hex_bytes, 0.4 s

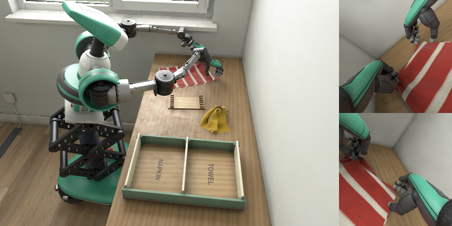R 261 938 1428, 5 100 3, 86 -6 50, 40, tips 15 20 124, 21 75 125, 4 74 125, -12 75 122, -28 77 109. L 202 943 1591, 12 99 -2, -98 12 13, 0, tips 16 -50 120, 21 -58 126, 5 -46 121, -13 -49 121, -27 -51 110. Base. Camera 975, 0 66 75, 100 0 0

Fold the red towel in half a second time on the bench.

8157F787184180181E943800800800800800800800800800800800800800800800800800800800800800FFF800800800800800800800800800800800800800800800800800800
